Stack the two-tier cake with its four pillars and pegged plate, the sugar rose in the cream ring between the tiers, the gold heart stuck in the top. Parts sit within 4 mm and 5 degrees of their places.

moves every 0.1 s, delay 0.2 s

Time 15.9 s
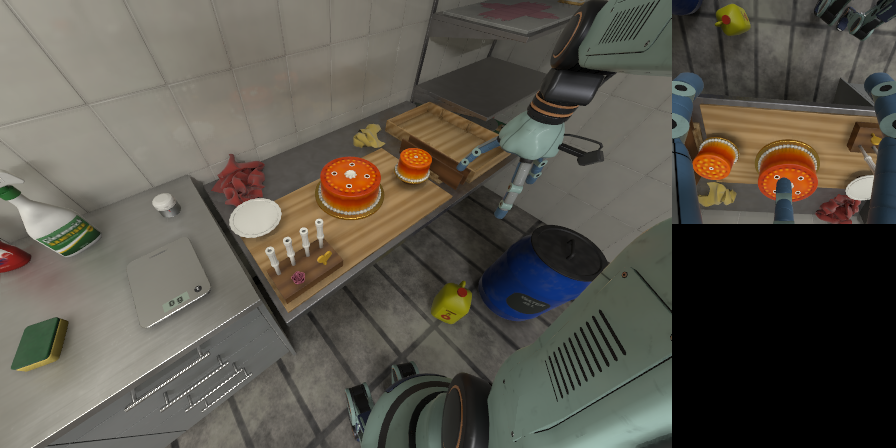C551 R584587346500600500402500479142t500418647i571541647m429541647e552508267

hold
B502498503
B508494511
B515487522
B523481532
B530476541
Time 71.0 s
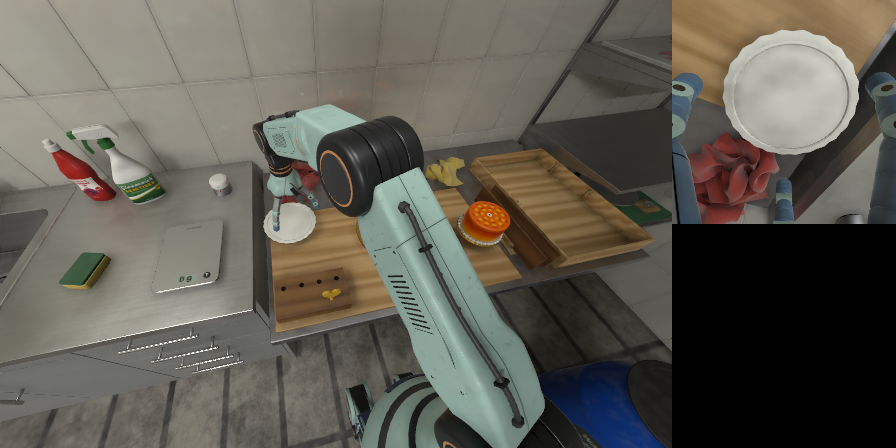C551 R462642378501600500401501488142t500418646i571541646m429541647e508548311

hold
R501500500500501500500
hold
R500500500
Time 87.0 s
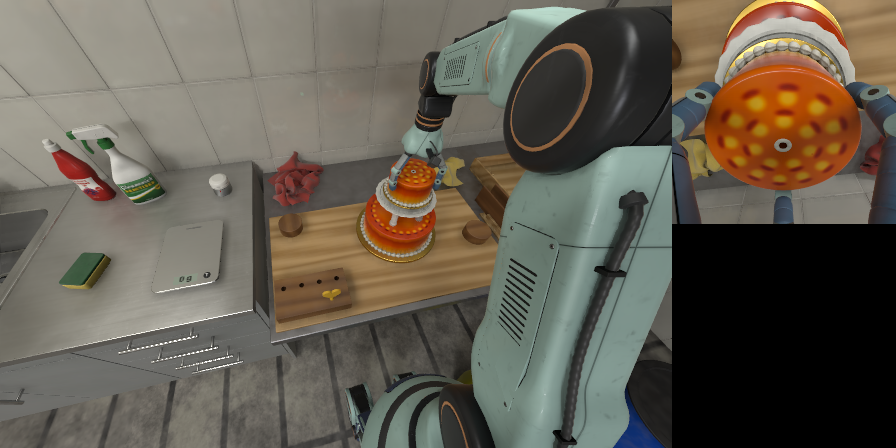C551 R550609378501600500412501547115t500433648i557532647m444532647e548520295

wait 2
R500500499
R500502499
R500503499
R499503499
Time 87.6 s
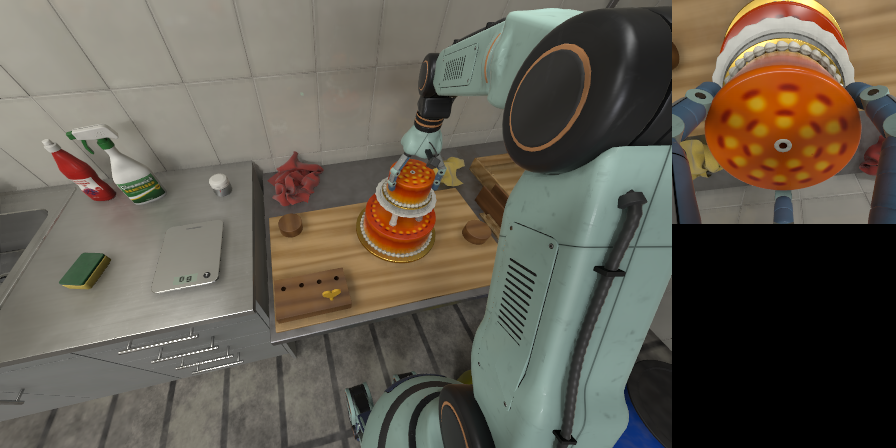C551 R549610378500600500412500547115t500434648i556532647m444532647e548520295

R499503499
R500503499
R500502499m520492500
R500501499
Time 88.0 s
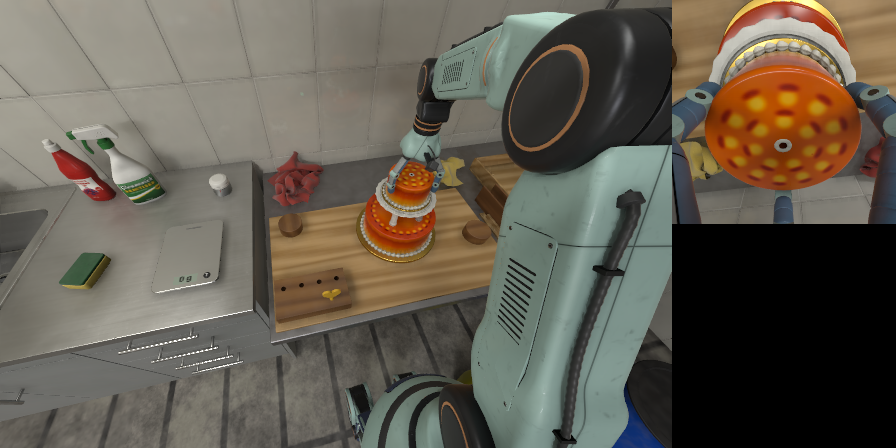C551 R549611377500600500412500547115t500434648i556532647m444532647e548520295

R500501500
hold
hold
hold
R500499500
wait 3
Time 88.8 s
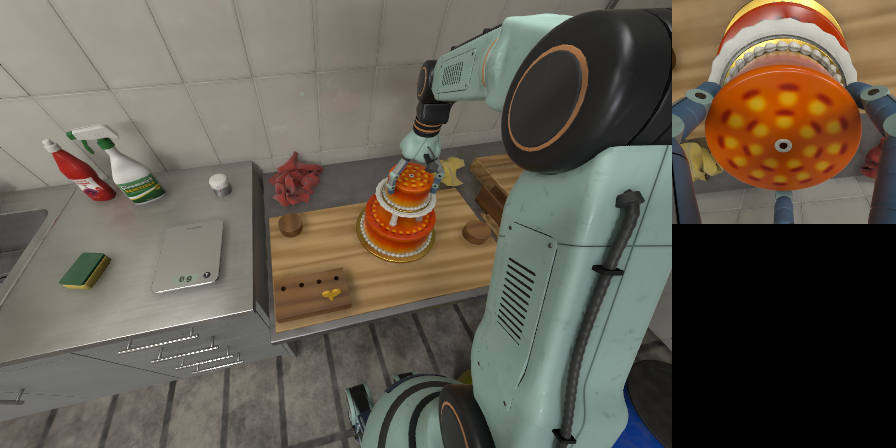C551 R549612377500600500412500547115t500434648i557532647m444532647e548520295

R500499500
hold
hold
hold
R500500500t500506501i486494501m514494501
Rt500502500i496498500m504498500
Rt500499500i501501500m499501500
Rt500497500i503502500m497502500
Rt500495500i504503500m496503500
Rt500491499i508505500m491505500
Rm493504500
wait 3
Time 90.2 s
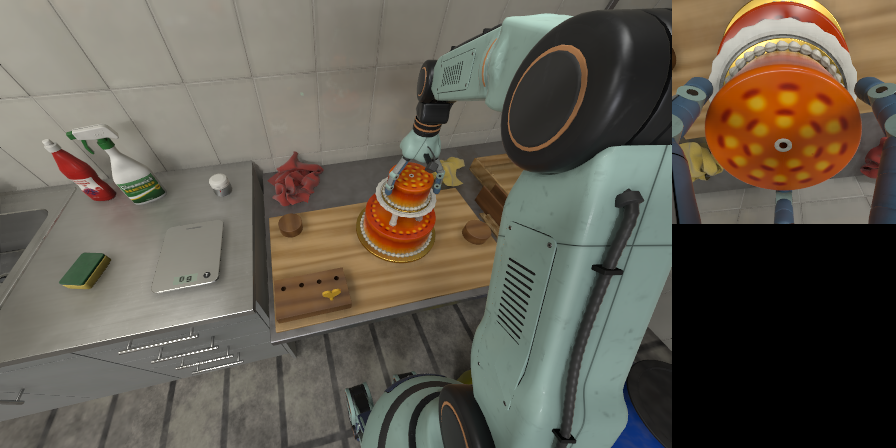C551 R549612378500600500412500547135t500424647i566537647m434538647e548520296

R500499500
R500495500
R499489499t500508500i494497500m505497500
R497482498t500513500i490495500m510495500
R493477495i490495500m509495500
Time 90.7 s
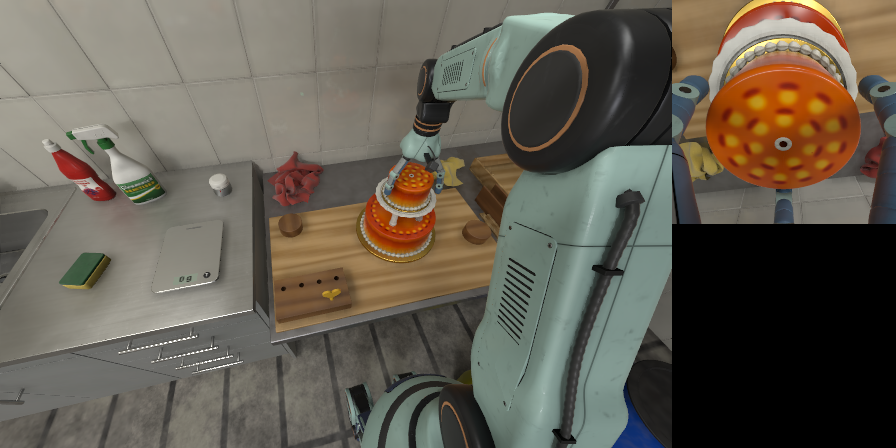C551 R549611377500600500412500547138t500423647i567538647m434538647e548520295

R484476485t500507499i491495499m509495499
R475479475t500492500i491495500m498501500
R469488467499502500500i490494500
R467498465499504500500i489494500m494503500
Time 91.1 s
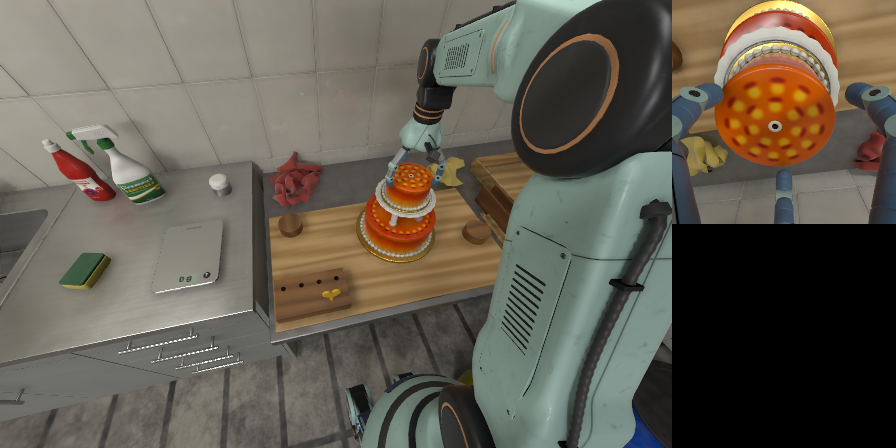C551 R546602374500600500412500547113t500436647i556532647m444533647e547517290

R466506463499506500500i490494500
R467511461499509500500i490494500
R468515461499512500500i490494500
R470518463498513500500i490494500
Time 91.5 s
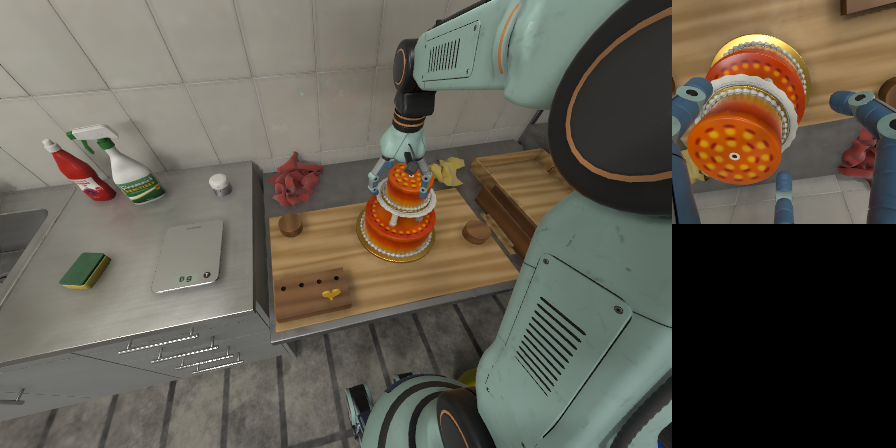C551 R532600359501600500414501552114t500426647i544525647m439535647e544511278

R470521464498515500500i489494500
R471523466498517500500i489494500
R473525467498517500500t500504500i495497500m501500500
R476526469498517500500t500515500i495497498m509495501
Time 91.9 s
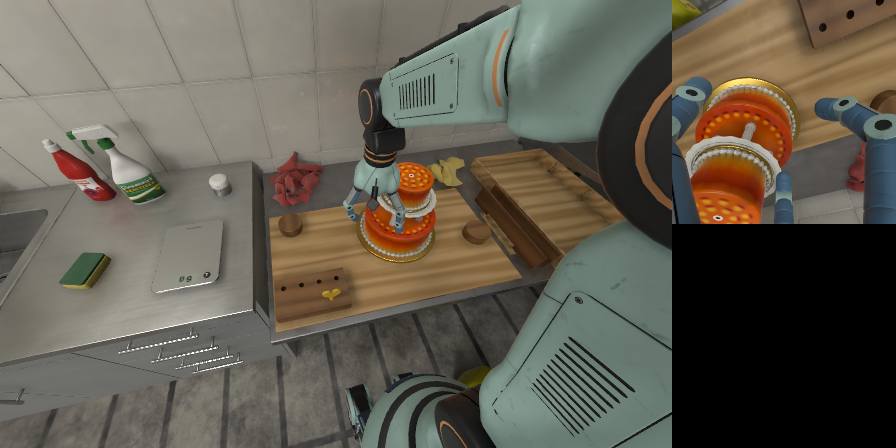C551 R518608342502600498427502568105t500425647i532518647m439535647e543508269

R477527470498517500500t500513500i496497500m505497500
R477529470498517500500t500517499m509495499
R479531472499517499500t500514500i498499501m508495500
R481533474499517499500t500513500m509495500
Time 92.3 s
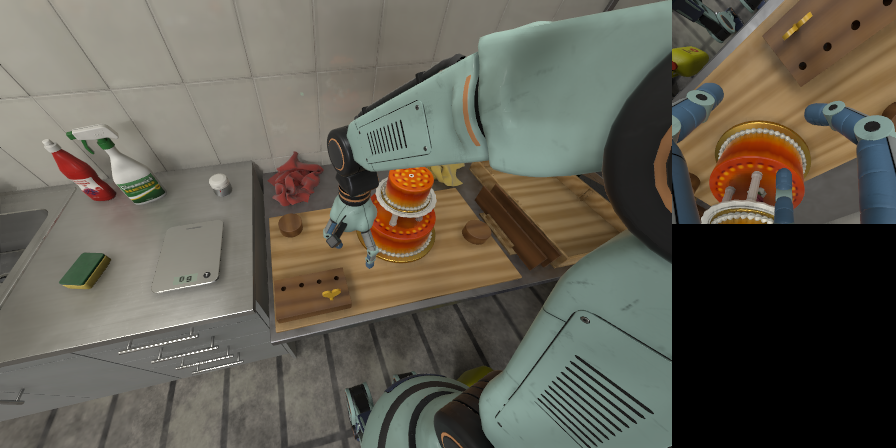C551 R507620328502600495447505585087t500437647i525514646m445532647e541508268

R483533477498516500500t500510500m510494500
R485532481498514501500t500512500m510494500
R491525488499510501500t500512500m510494500
R496515495500506500500t500512500m510494500
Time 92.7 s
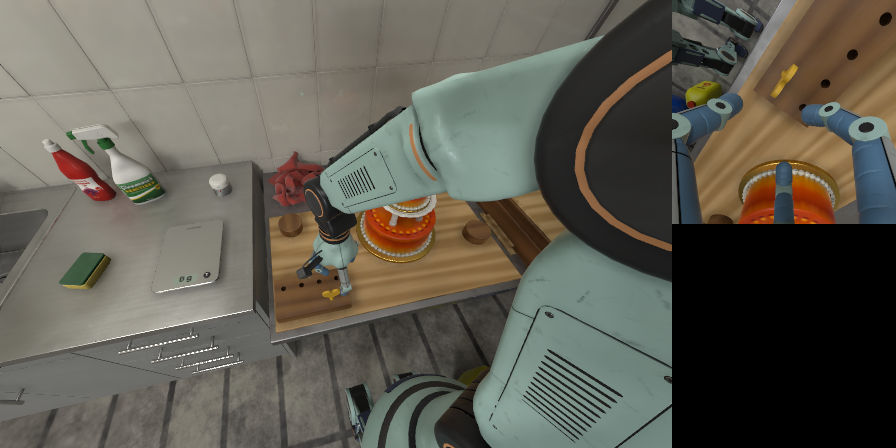C551 R498634317503600493470507595068t500453647i523513647m454526647e535510272

R499507498t500513500m511494500
Rt500506500m511494500
Rt500506500m511494500
Rt500505498i494497498m505497498
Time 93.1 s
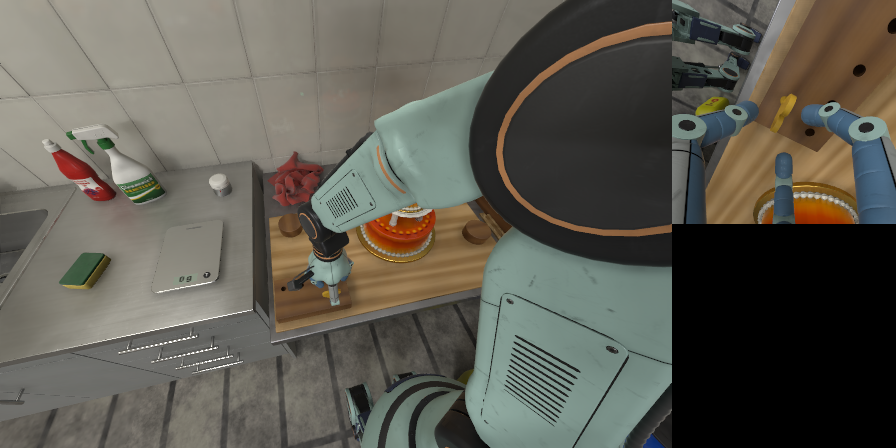C551 R495642313502600492481508598049t500468647i523513647m466519647e531512276

R500501500t500503500i499500500m505497500
R500504500t500503499i496498498m505497498
R500508500t500506498i492495497m509495497
R500512500t500499500i502501500m501500500
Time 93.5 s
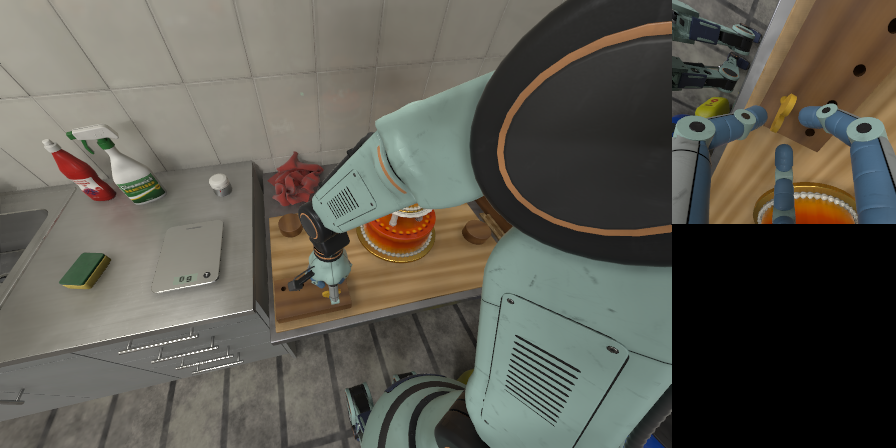C551 R495642313502600492480508598035t500475646i520512646m476514646e531512276

R500514499i505502502
R500512499
R499509500i503502501m498501501
hold
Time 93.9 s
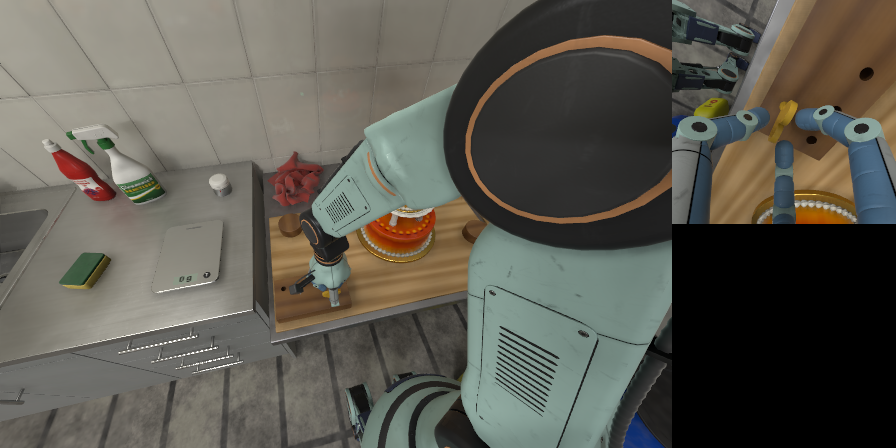C551 R495647313502600492480508598031t500476646i519511645m480512645e529514279

hold
R500500500i499499500m500499500
Rt500504500i496497500m504497500
hold
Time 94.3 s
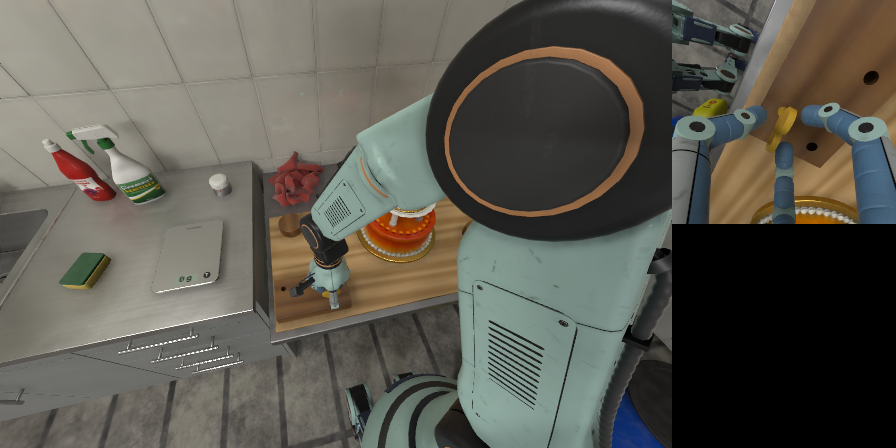C551 R495649313502600492480508598035t500474646i522513647m478513646e527515281

Rt500504500i496498500m504498500
Rt500504500i496498500m504498500
Rt500504500i496498500m504498500
Rt500504500i496498500m504498500
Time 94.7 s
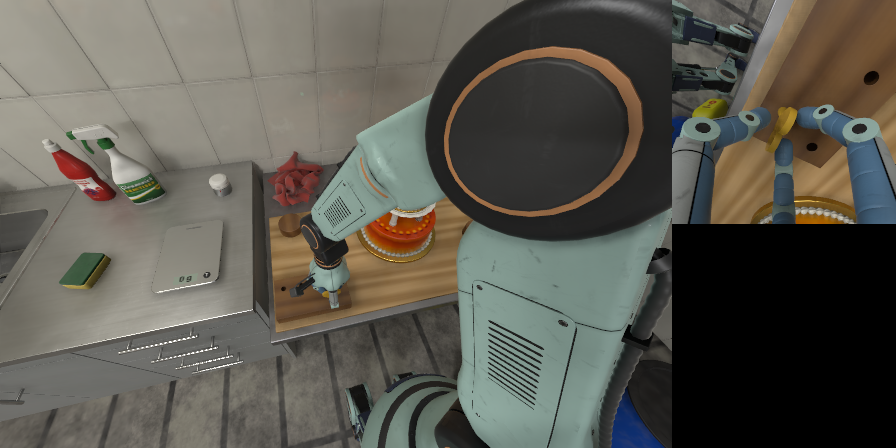C551 R495649313502600492480508598026t500479646i518510647m482510646e527515281

Rt500504500i496498500m504498500
Rt500504500i496498500m504498500
Rt500504500i495497500m504498500
Rt500504501i495497500m504497500
